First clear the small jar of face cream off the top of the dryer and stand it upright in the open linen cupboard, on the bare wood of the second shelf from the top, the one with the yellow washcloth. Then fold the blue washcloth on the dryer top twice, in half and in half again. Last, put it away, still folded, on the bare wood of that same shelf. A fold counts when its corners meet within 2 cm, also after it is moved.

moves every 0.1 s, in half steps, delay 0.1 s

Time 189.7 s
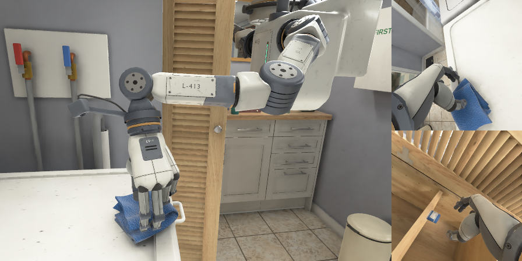C515 R461521535402510485515500401059t515510624i524584626m506583625r490540566l478539559e528452568 L474566350489597521452476584057t515489624i523417625m507417625r490460566l479460559e535511370

L500524500
L500522502
L500518502
L498512500
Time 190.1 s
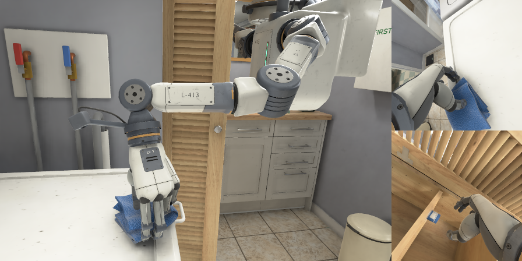C515 R461521535402510485515500401059t515510624i524584626m506583625r490540566l478539559e528452568 L474571350488597521451476584057t515489624i524417625m507417625r490460566l479460559e535512371

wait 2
L500500500
hold
Lt500492500i500506500m500506500
L502500500t500496500i500501500m500501500
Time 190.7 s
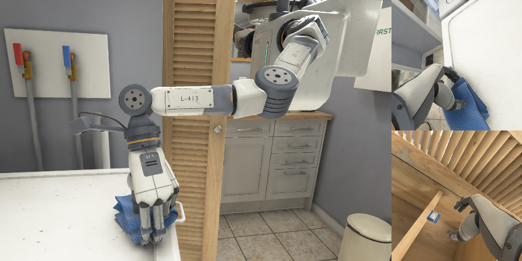C515 R461521535402510485515500401059t515510624i524584626m506583625r490540566l478539559e528452568 L473572350488597521451476584057t515489624i523418625m507417625r490460566l479460559e534512372

L502500498500498502500t500492500i500503500m500503500r500500499l500500499
L502500496502498502500t501489499i500505500m500505499r500500497l500500497
L504502494502498502500t501488499
L504502494504498502500t501490498i500506499m500506499r500500497
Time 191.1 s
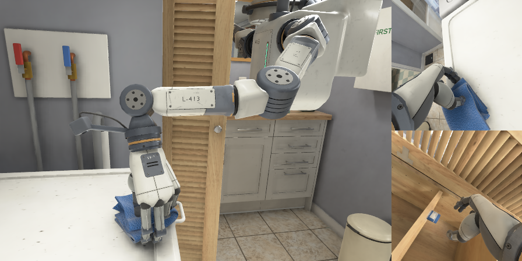C515 R461521535402510485515500401059t515510624i524584626m506583625r490540566l478539559e528452568 L474572350487597522451474583041t515479624i524423625m506423625r490460564l479460558e535512371

L502500494504498504500t500492498i500506499m500506499r500500497l501499498
L502500494504496504500t500494498i500506499m500506499l501499498
L504500494506494504500r500500497l501499498
L504500494t500496500i500504500m500503500r500500497l500500498
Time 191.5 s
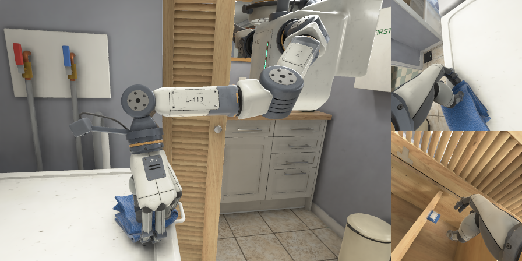C515 R461521535402510485515500401059t515510624i524584626m506583625r490540566l478539559e528452568 L474572349484596525449471581024t516469622i524430624m506430624r490460561l479460555e536512371

L504500494504496502500m500502500l500500498
Lt500499501r500499497l500500498
Lt499501501m500501501l500499498
Lt499503501l500499499
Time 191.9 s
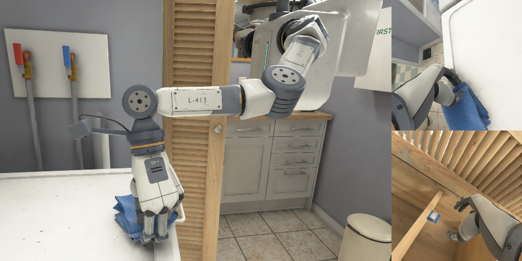C515 R461521535402510485515500401059t515510624i524584626m506583625r490540566l478539559e528452568 L475572348483595527448468579019t516467622i523433625m506432624r490460558l479459552e537512370

Lr500499501l500500501
Lt500502501r500499502l500501502
Lt500502501r500500503l501501503
L500500500500500502500t500502501l501501502
L500498500t500504501i500498501m500498501r500500502l501501502
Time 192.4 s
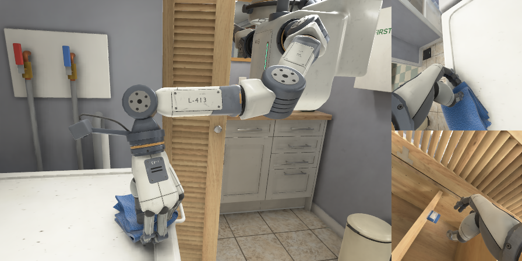C515 R461521535402510485515500401059t515510624i524584626m506583625r490540566l478539559e528452568 L475572348482595527448468579023t515470624i523433625m506433625r490459560l479460554e537512370

L502496498502500502500t500508501i500494501m500494501r500501504l500501504
L502494496504500504500t500511500i500492500m500492500r500501505
L502492494506498504500i500493500m500493500r500501505l500500504
L502492496r500500502l500500502
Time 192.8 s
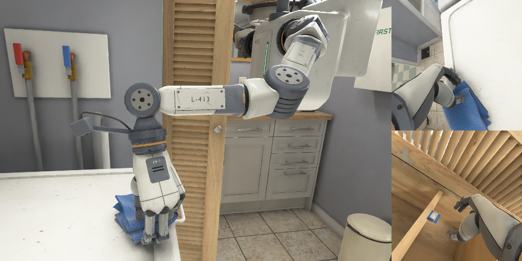C515 R461521535402510485515500401059t515510624i524584626m506583625r490540566l478539559e528452568 L475571347480593530448464578040t515480624i524426625m506425625r491460565l479461558e538512369

L500494498
L496498500498500498500t500501500
L494500500496500498500
L492500503496500496500
